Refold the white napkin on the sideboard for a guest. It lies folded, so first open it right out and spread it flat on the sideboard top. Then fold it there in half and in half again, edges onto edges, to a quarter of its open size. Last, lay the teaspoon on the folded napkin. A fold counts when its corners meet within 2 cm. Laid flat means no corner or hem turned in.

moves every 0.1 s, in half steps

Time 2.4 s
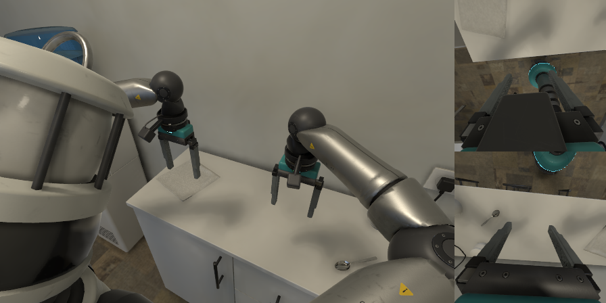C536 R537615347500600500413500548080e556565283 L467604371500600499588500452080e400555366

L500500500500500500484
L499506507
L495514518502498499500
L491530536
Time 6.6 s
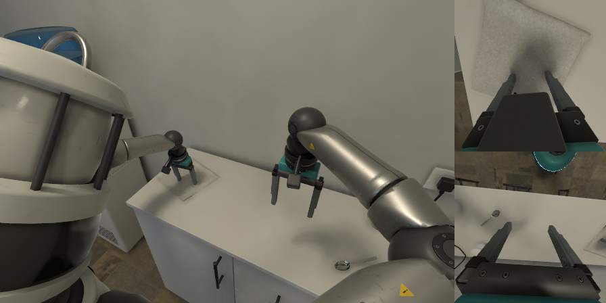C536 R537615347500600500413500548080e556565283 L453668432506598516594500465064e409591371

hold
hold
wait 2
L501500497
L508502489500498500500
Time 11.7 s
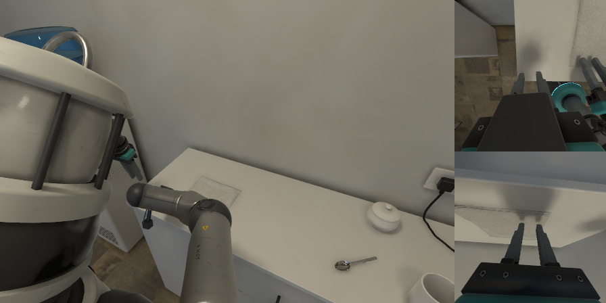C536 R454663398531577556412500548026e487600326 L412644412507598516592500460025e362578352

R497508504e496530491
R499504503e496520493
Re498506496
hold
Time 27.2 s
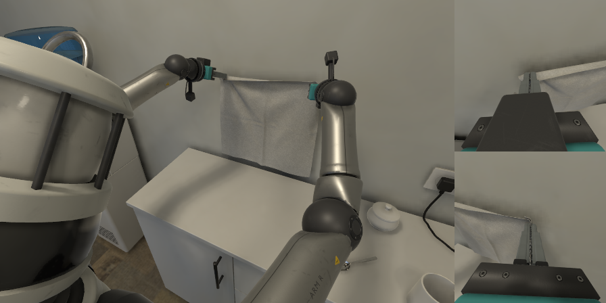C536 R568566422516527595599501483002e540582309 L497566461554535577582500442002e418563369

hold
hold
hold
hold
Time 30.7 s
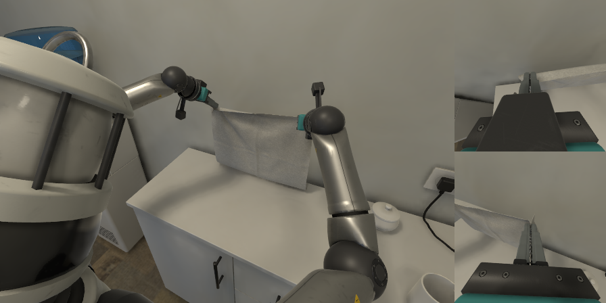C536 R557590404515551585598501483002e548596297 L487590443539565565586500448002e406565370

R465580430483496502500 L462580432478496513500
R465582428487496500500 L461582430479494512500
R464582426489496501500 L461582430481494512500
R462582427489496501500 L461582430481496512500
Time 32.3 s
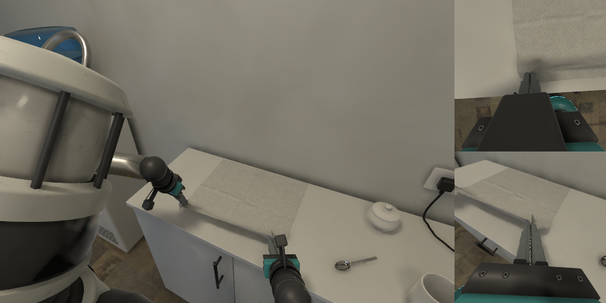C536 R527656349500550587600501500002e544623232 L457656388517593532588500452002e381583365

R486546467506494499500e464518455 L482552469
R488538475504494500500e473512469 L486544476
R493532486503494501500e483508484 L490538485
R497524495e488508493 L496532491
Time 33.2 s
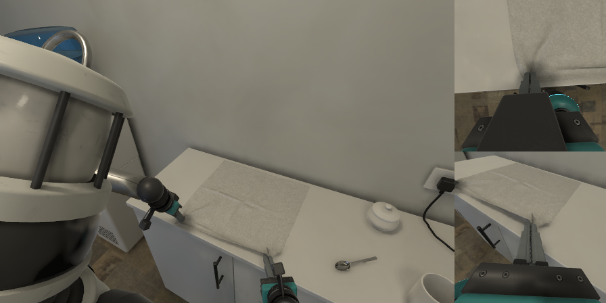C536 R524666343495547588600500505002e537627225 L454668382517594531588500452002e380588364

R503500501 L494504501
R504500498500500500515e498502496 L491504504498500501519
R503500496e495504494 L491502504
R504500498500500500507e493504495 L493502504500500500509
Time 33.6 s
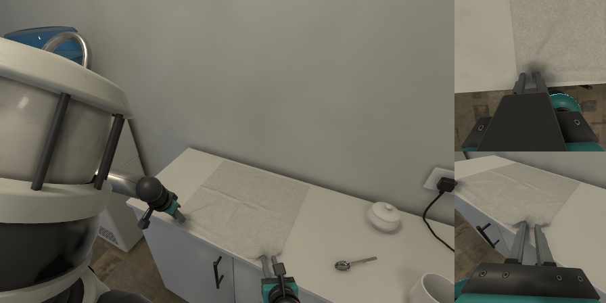C536 R525666343495547588600500505018e537627224 L452669382516594530588500452021e379588363

R506500499e494502496 L493502504
R504500496500498500500e497498495 L492500502500500500494
R504498485500492500500e513480489 L494492501
R505496473500486500500e533452486 L498482501498500501490
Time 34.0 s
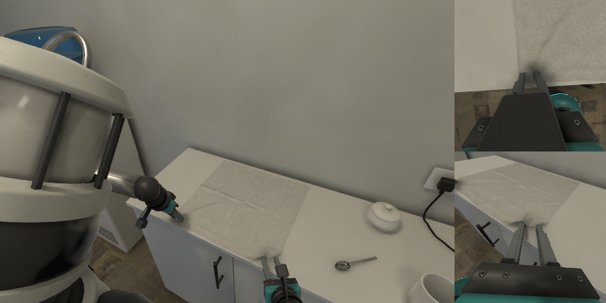C536 R526666342493547588600500508025e537625223 L451668383516594530588500452023e377588363

R506490462493478499500e558418491 L503470501496500502500
R508482458483476497500 L502462499493500504510
R514466471468484494500 L501466497485500510500
R520454486453494490500 L501474497479500512500
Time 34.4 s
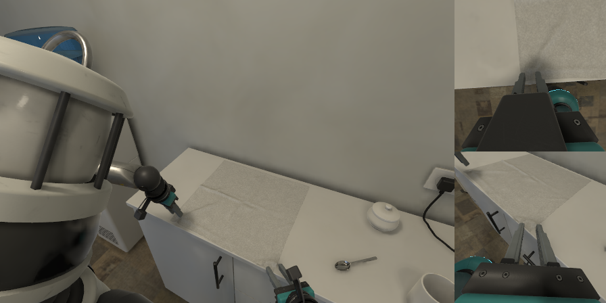C536 R528661334482558580598500522025e551606224 L451661383512596525588501452025e378584363

R518456496446506491500 L503480496478500511500
R509468500449516496500 L503484496482500509500
R498488510453530501500 L501490497489500505500
R491504518457542503500
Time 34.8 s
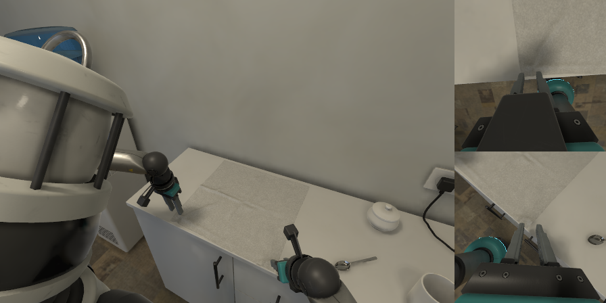C536 R530655334492584554599504509025e554611237 L451658382506599513588501452026e382582365

R488510521462548503500e486562616
R487510520464548504500
R487510520462550505500
R486510521462546505500e481508610
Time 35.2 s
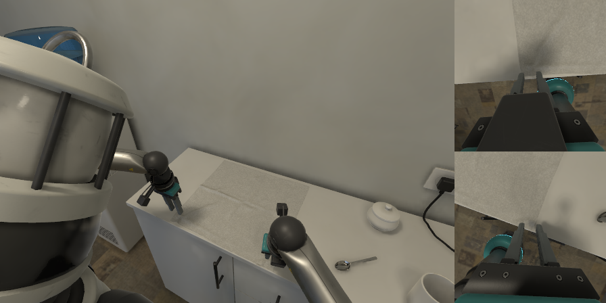C536 R527657339503595530596505472025e550622262 L451658382506599513588501452026e382582365

R488508517470536502500e493484586
R494506510480528501500e499480556
R496504504489516501500e500490527
hold
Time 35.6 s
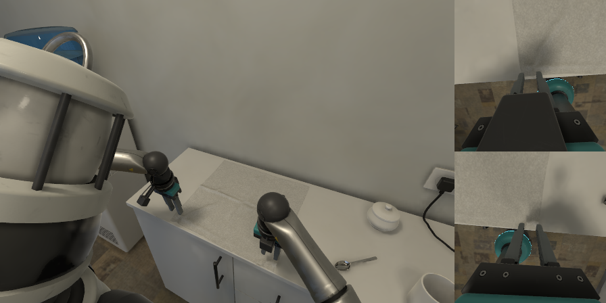C536 R526658341507599512588500452025e549619276 L451658382506599513588501452026e382582365

hold
hold
R499520498500500500497e503498492 L500520500500500500497
R497538499e505496488 L500542500
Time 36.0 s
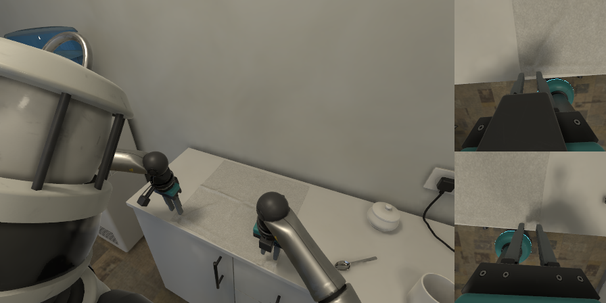C536 R526659341507599512587500451025e549619275 L451659382506599512588501452026e382583365

R496544500e502502490 L500548500500502500500
R496540502 L500542500
R497532499 L499532498
R500522500 L500522500
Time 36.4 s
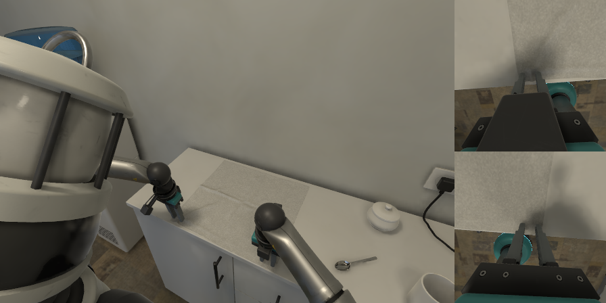C536 R525668341507599512587500451022e548620274 L451668382506599512588501452023e384586366

R500510500 L502510499
R498510501500500500490 L502504499500500500489
R495510503 L505504497
R490510503501500502493 L505504497500500500493
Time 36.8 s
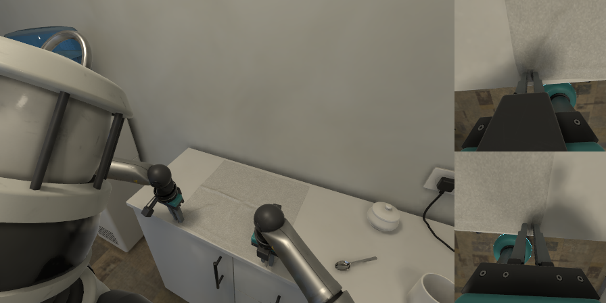C536 R525668342507599513587500451013e548620274 L452669382507599513587500452011e384587366

R490510503499500503494 L507504496500500500494
R492510502498500501500 L505504497
R494510501498500501495 L504504498
R496510500
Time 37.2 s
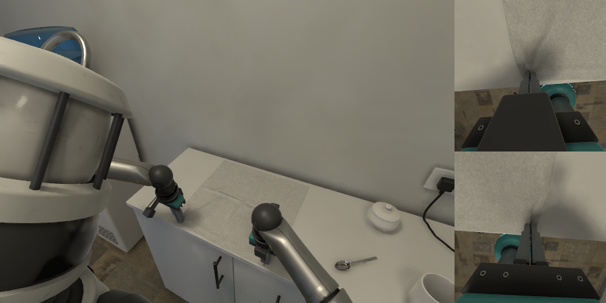C536 R523668342507599512587500451002e548620275 L453669381507599513587500452002e385587366

hold
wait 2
R497498499 L500492500
R498484501 L500478500
R501456502502498499500 L501454502500498500500
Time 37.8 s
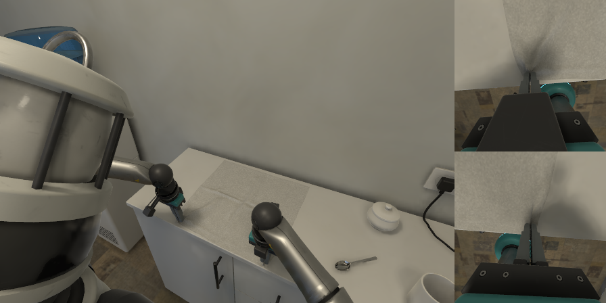C536 R523667342506599512587500451002e548620276 L453667381507599513587500451002e385586366

R500432500e516466514 L499432498
R497416495502498499500e529442514 L497416495504500498500
R495406489504498498500e536422514 L495408489505500497500
R494400483505498497500e537412506 L490402485507498496500
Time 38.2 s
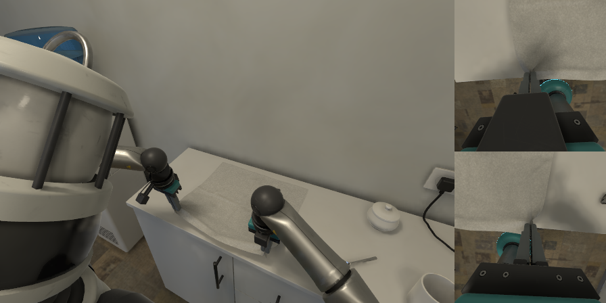C536 R523650341508599515588500453002e553609278 L453650380508599515588500452002e381580365

R490396480507496496500e529408505 L490396480507498496500
R489394478507496496500e525404501 L489394478507500496500
R489394478507496496500e519400497 L488396479507500496500
R489394478507496496500e513398494 L488396479507498496500
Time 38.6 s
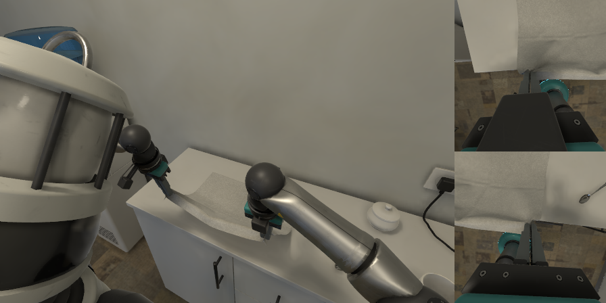C536 R520627337510597521589501455002e559588278 L450627376511597521588500453002e376571362

R489396478506498495500e505408493 L489396478509498496500e494478492
R490394480507498496500e499412489 L490396480509500496500e493458486
R491394482507496496500e495414485 L488398481507500496500
R493392486509496496500e490420485 L492394484507500496500
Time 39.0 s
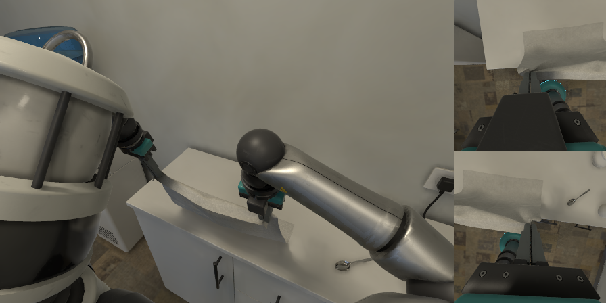C536 R518604333512595527590501457002e559568276 L448604372514595527588500453002e373563359

R494394487509498496500e486420480 L493394486507500496500
R496394491507498496500e480416474 L496394491507500496500
R496394493507498496500e476420474 L496396493507498496500
R500404500509498496500e476436483 L499406498507500496500
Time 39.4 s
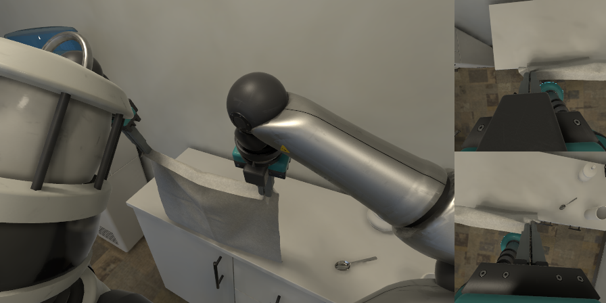C536 R517581330515593533591501458002e555551271 L447581369517593532589500454002e375554356

R505420511507500496500e477448489 L505420511507500496500e515460490
R518454531505500497500e483468497 L516454532e517470494
R528490553e492492511 L528490553504500498500e521488505
R536526569504502498500 L536526569e521508516
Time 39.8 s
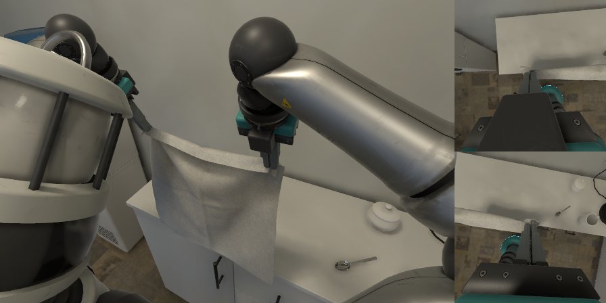C536 R520570336516592537591501459002e552544270 L450570375519591536589500454002e379548356

R540550576505502497500 L539550574504500498500
R539564574505502497500 L538564573505500497500
R537572571505502497500 L539572570505500497500
R536576569505502497500 L537576571505500497500
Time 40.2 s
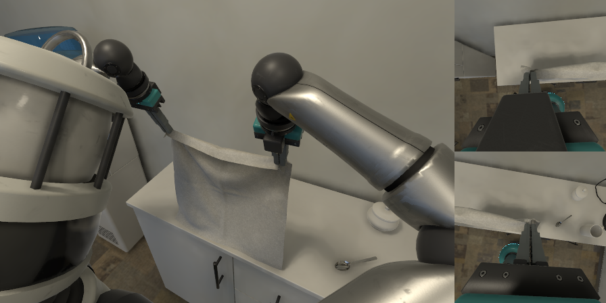C536 R529583352518590539590500457002e554550277 L459583391520590538589500454002e384553361

R535578567505500497500 L536578569
R535578567 L535580567505500497500
R535578567504500498500 L537580566
R533580566 L535580565
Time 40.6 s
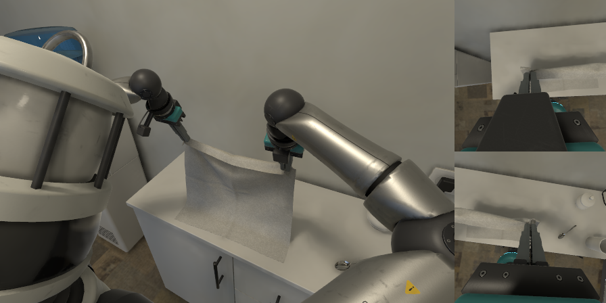C536 R537599367520589540590500457002e554559284 L467600406521589541589501454002e389561365

R533580566 L536580565
R535578565501502502500 L536580565500502500500
R535578565499502503500 L535580565498502501500
R535580565498500501500 L535580565496500502500
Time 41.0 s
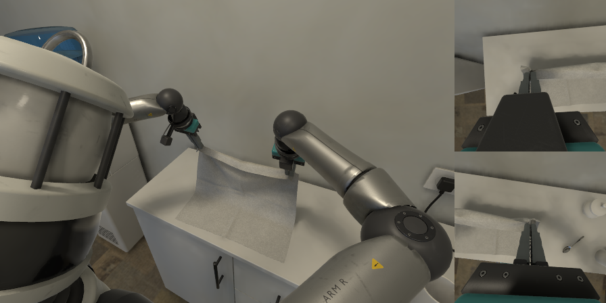C536 R545617381519590540590500456002e552568293 L474617420520589540588501453002e399568370

R531580563498500501500 L533580562496500502500
R521578543496502502500 L523580542495500503500
R507578519493502504500 L511580517493500504500
R489572483489502505500 L493574481489500505500
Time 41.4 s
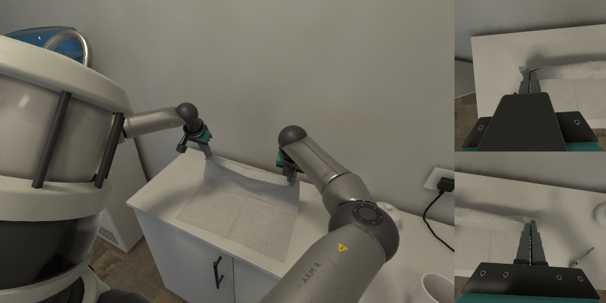C536 R549634390518592536589500455002e546576302 L479634429518592536588501453002e411576371

R473566451487502509500 L475564450486500507500
R462556427483502511500 L460554428484500508500
R454548416478502511500 L455548418480502510500
R455540418478504511500 L456542419480502510500
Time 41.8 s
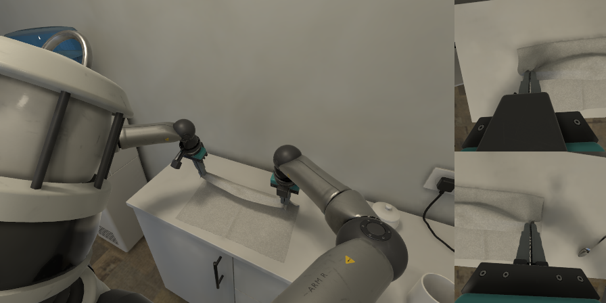C536 R542646376512596524589500454002e550581297 L472647415512596524588501452002e404580371

R459536422480504510500 L460536424480500510500
R469528442484502508500 L469528442484500508500
R479518461489500505500 L480518461489500505500
R490510480 L491508482
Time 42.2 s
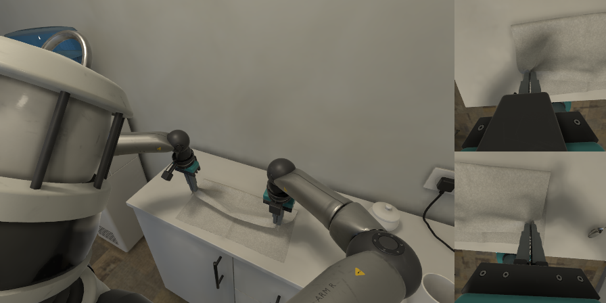C536 R535652364507599513588500452002e553583293 L465653402507599513588500452002e398582370

R497502495498500501500 L497502495
L500500500498500501500
hold
R500500500
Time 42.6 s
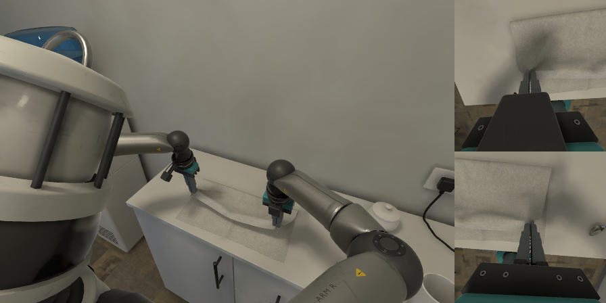C536 R534653363507599512588500452002e553583293 L465653402506599512588500452002e398582370

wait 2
L500500500
L499502498
R498508492 L497508490
R496516482 L492516479500498500500
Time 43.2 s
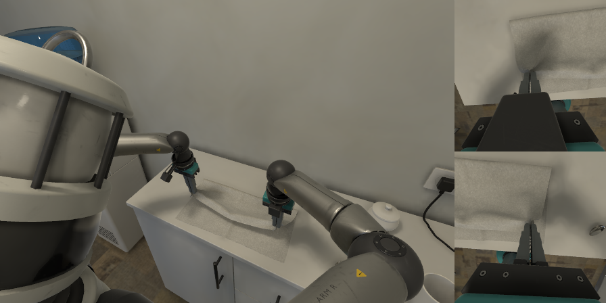C536 R534653362507599512588500452002e553583293 L464654401506599512588500452002e398582370

R494526470500498500500 L487526464
R494534461500496500500e513506476 L484534454502496499500e478506495
R492538457500496500500 L483538448
R492536457500496500500 L484536450500496500500
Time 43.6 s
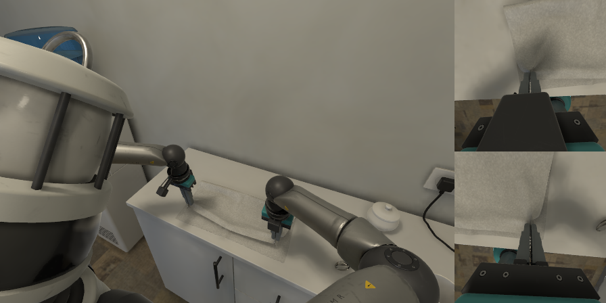C536 R533660355507599513589500454002e556585288 L461661392506599513589500454002e393584369

R493538463498496501500 L486538458498496501500
R496536473 L491534469
R497528486 L494528483500498500500
R499518494500498500500 L495518494
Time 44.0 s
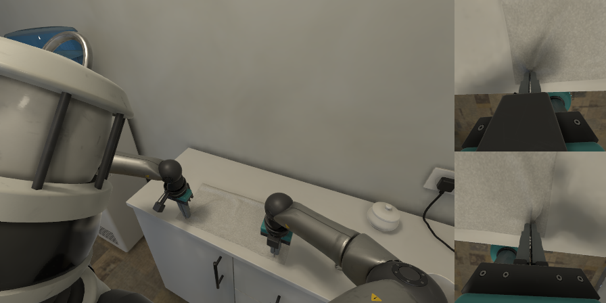C536 R532667349506599512590500455002e557588284 L459668385506599513590500456002e391587368

R502510499 L496510500
R505504497500500500511 L496504504500500500511
R509504496 L494502505
R511504495500500500514 L491502504500500500516
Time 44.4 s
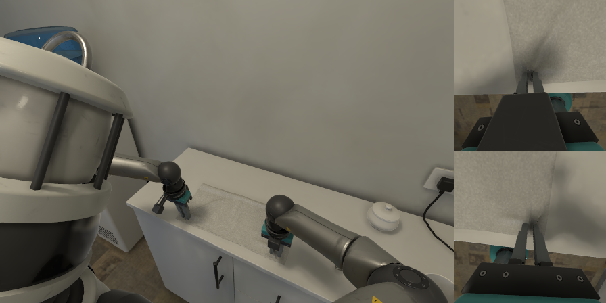C536 R532668348506599513590500456013e557589283 L457669385506599513590500456013e390587368

R511504495 L493502504
R509504496500500500506 L493502504500500500506
hold
R504504498
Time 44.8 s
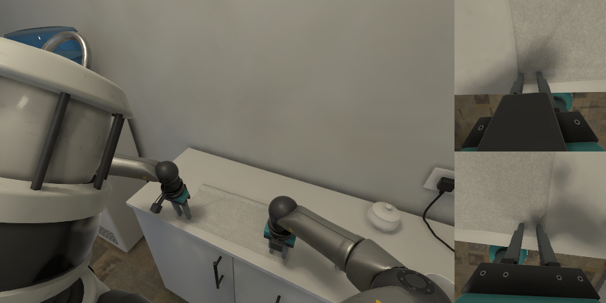C536 R534668348506599513590501456026e558589282 L456669386506599513590500456027e389587368

hold
R504502498 L498498501
R504488498 L498486501
R503472501500500500490 L505470497500500500490
R504460513502500499490 L526458489502500499493
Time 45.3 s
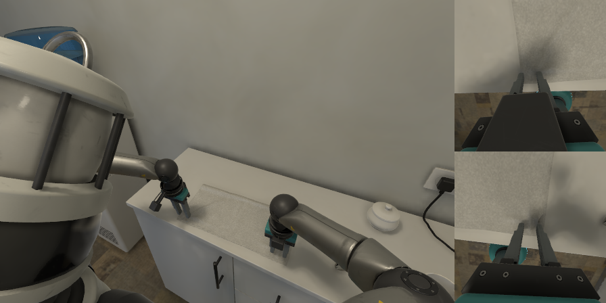C536 R534665347506599513590501456023e558587281 L456666385506599513590500457024e388586368

R510458529504500498497 L549458478504500498500
R513464545505500497500 L575462467507500496500
R517474552506500495500 L592472457506500495500
R519478556508500494500 L600476455508500494500e589492514
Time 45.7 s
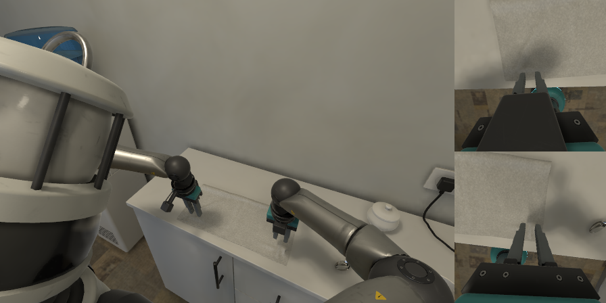C536 R537658356508598516590500456020e557585285 L471658378508598517590500456020e399584370

R519480557509500496500 L600476455508500494500e596488508
R521484556507500496500 L599480453
R523490556 L599488453503500496500
R523494556504500498500 L601494452
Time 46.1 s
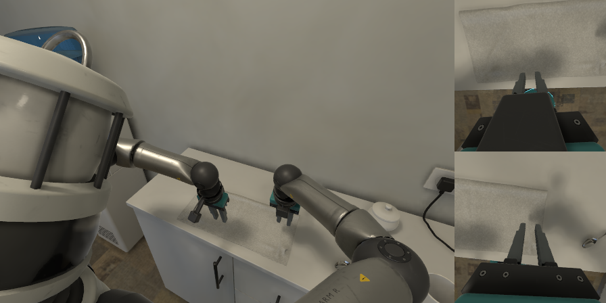C536 R542654368511597521590499456020e553584292 L492654368511597521590499457020e421582371

R524498553502500499515 L601500452502500499515
R525502550502500499500 L601504452504500498500
R522506545504500498500 L601506452507500496500
R516512532507500496500 L599510453516500492500
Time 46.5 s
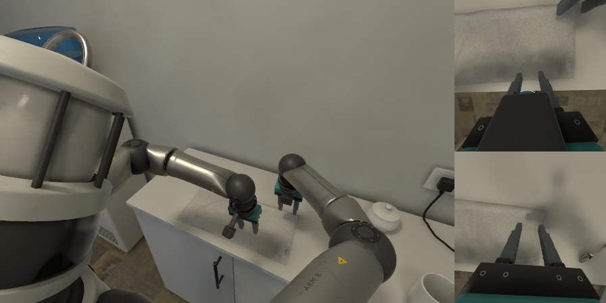C536 R547655379511597522590500456035e548585300 L514654358512596524590500457035e443584364

R512514523509500496500 L594516456524500490500
R508514516508500498500 L578514464522500491500
R505512511506500499500 L556510474516500492500
R503506505 L530506488511502495500
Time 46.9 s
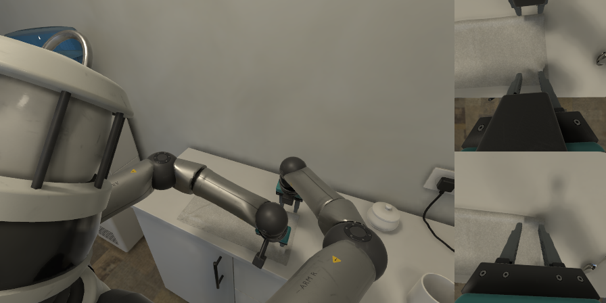C536 R549657383513595527590500456035e547588301 L531657350517591538590501457035e460587353

R501502502502500499500
hold
R500500500 L500500500499500498500
hold
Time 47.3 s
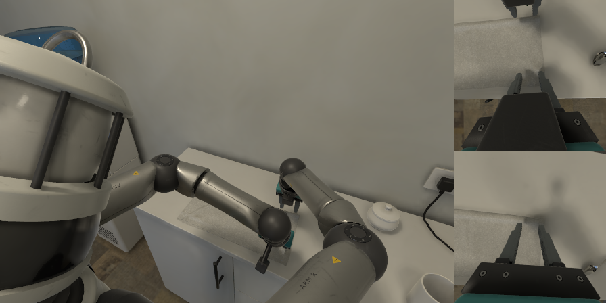C536 R549658383513595528590500456035e547588301 L532657349519590540590501456035e461587352

hold
R502510499 L500512500491500504500
R504522498 L499526498482500509500
R506534499500502500500 L499538498477500512500
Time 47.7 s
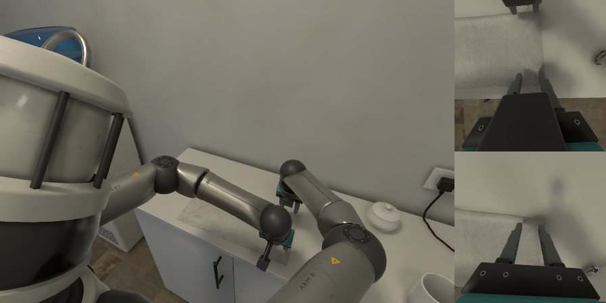C536 R549660383513595528590500456035e547589301 L533660349516593534590500456035e461588352

R506536499 L498542496477500512500
R504532498 L501536497484500508500
R502526499 L500526500491500504500
R500520500 L500520500
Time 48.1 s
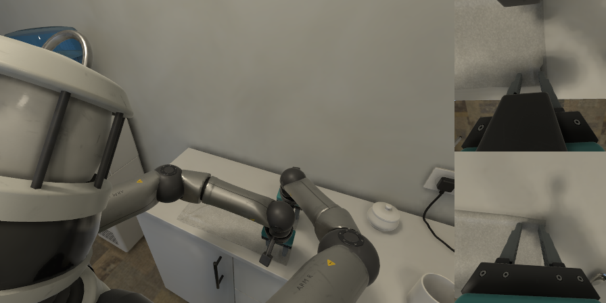C536 R550667383513595528590500455035e546592301 L533667349510597522590501456035e462593350

R500514500 L500514500
L500508500
hold
hold
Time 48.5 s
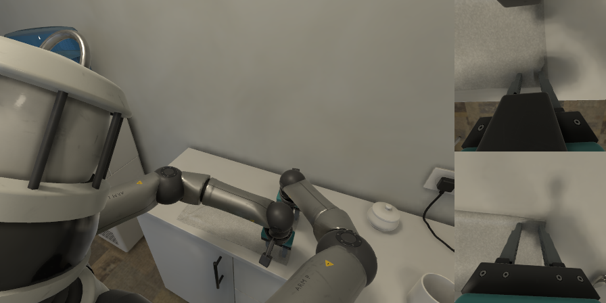C536 R550668383514595528590500455035e545593301 L533668349511597522590500456035e462594349

R498510501500500500491 L498508501500500500492
R498510501500500500490 L498508501500500500490
R496510500 L496508502
R496510500498500501490 L494508501499500503490
